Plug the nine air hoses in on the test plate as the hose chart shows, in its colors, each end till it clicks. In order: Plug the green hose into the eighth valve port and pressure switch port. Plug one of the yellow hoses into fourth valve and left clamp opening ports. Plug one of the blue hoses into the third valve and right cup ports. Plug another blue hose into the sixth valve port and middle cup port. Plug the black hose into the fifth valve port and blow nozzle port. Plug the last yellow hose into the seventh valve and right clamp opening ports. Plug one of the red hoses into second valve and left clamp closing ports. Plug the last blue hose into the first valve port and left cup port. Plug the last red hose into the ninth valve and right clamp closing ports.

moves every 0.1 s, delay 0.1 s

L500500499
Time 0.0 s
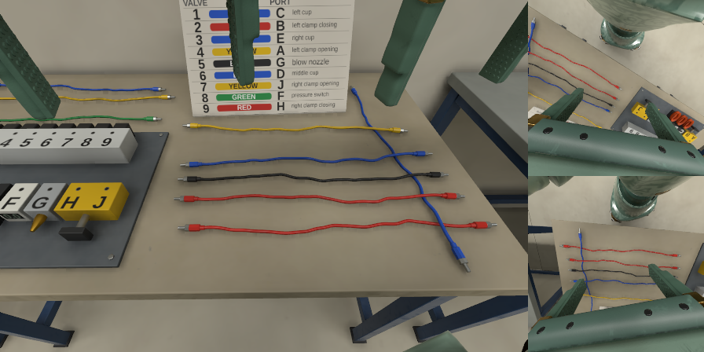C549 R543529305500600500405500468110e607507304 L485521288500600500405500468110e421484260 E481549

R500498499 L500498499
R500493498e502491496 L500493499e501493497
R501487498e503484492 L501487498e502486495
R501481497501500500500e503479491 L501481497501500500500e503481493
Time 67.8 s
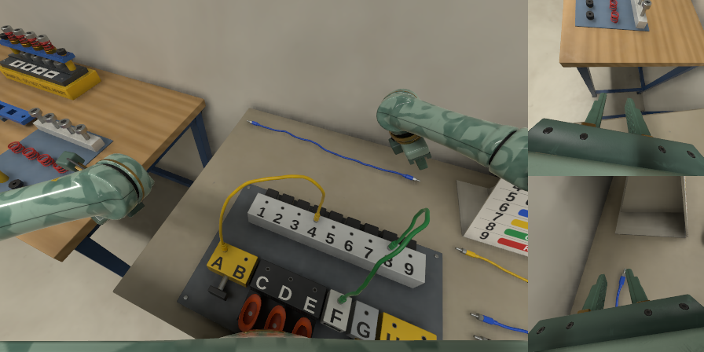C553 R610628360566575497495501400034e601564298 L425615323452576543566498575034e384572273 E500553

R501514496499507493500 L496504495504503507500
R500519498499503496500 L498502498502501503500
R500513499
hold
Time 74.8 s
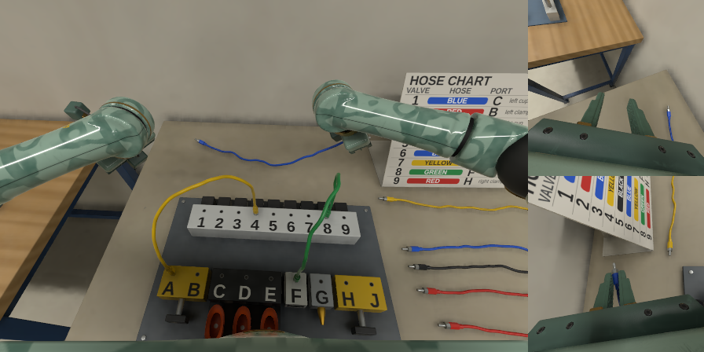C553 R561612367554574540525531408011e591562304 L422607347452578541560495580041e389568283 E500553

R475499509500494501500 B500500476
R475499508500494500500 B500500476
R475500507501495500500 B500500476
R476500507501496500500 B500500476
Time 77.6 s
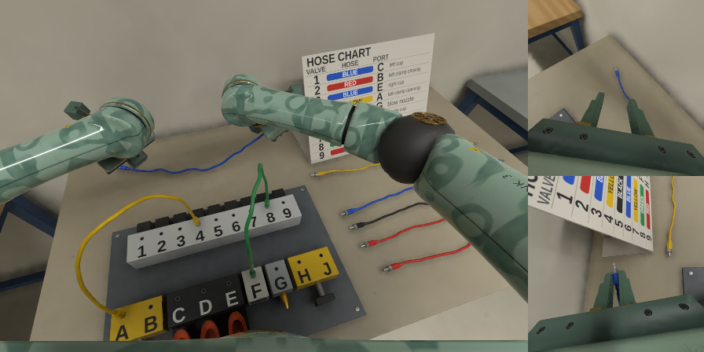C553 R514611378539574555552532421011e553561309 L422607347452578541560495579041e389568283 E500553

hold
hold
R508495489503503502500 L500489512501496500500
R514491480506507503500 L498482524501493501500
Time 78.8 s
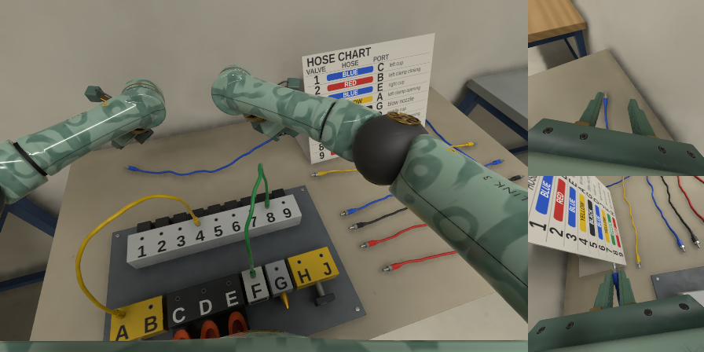C553 R524610370564573525531505405011e540559306 L409617370438572531544500590044e403570294 E500553

R515502505496503495500 L494529508501499502500
R514500504498501498500 L498524503
R509500503 L501514500
hold
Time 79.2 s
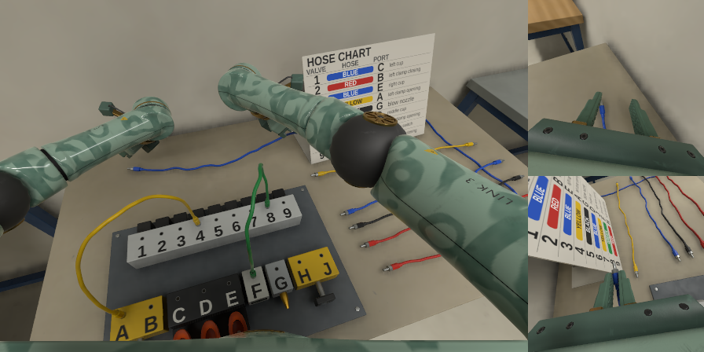C553 R529611372568571520528500404011e536557305 L407627373436571530543500590049e408573295 E500553

hold
R499499499
hold
hold
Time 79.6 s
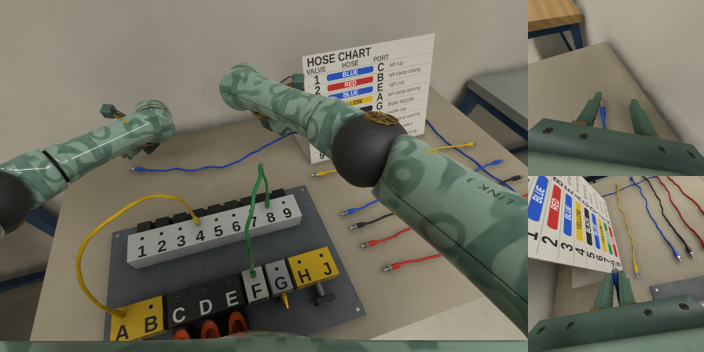C553 R529611372568571520528500404011e536557305 L408627373436571531543500590049e408573295 E500553

L499510495500500500492
L497520490500500500484
L497523489
L498522489
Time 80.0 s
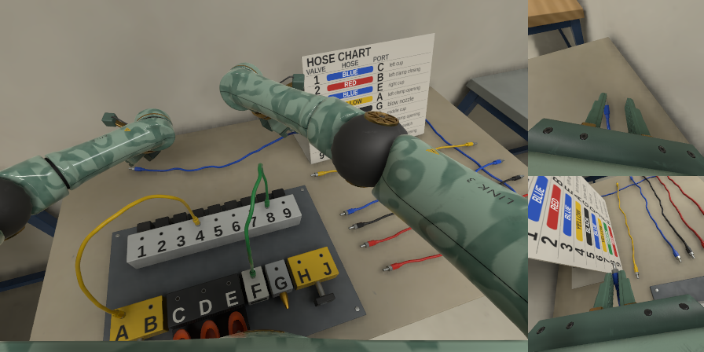C553 R529611372568571520528500404011e536557305 L407635370436571531543500590033e407576293 E500553

L499518493
L499514497
L500511500
L501511500
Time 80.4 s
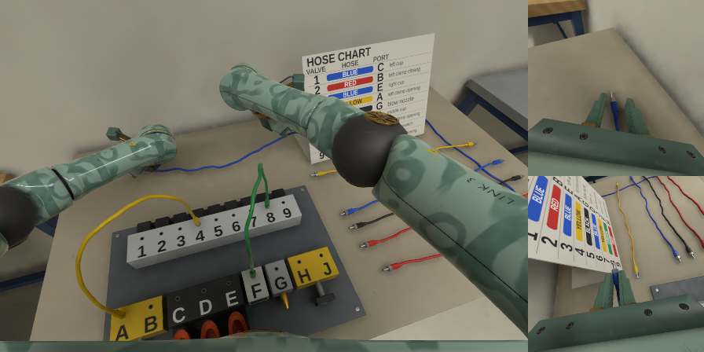C553 R529611372568571520528500404011e536557305 L406642368436571531543500590033e408578292 E500553

L501508500
L501504500
L500501499
hold
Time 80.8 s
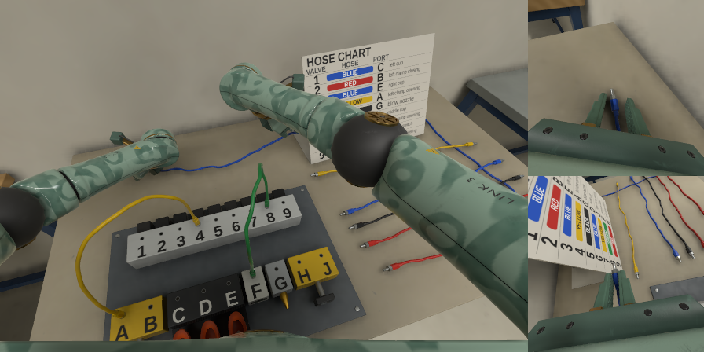C553 R529611372568571520528500404011e536557305 L407644368436571531543500590033e410579292 E500553

L500500499
L500500500500500500467
hold
hold
hold
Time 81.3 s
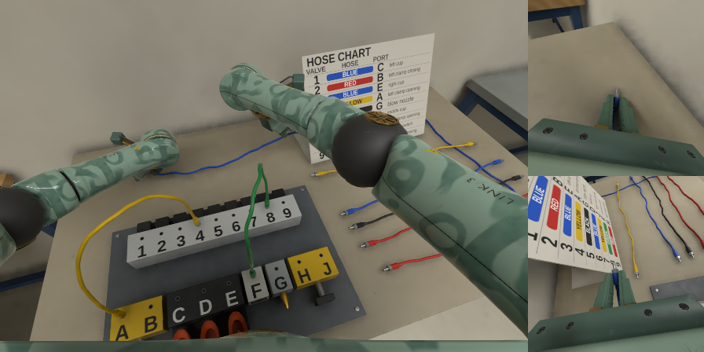C553 R529611372568571520528500404011e536557305 L406644368436571531543500590011e410579292 E500553

hold
hold
hold
hold
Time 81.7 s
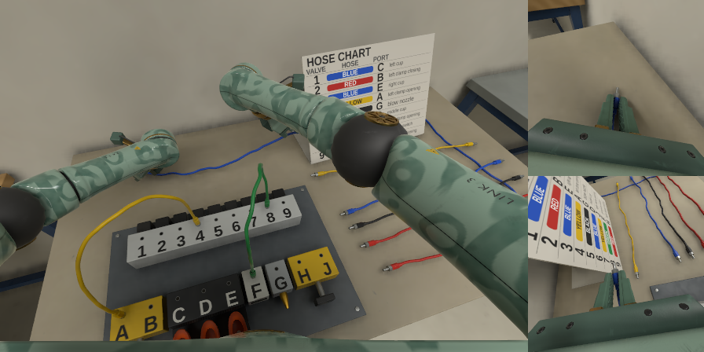C553 R529611372568571520528500404011e536557305 L406644368436571531543500590011e410579292 E500553

hold
hold
R500487499501501501500 L500487500500501498500
R500475498502501504500 L501475500500502496500
R499469497503502508500 L502468500501504492500e475483495
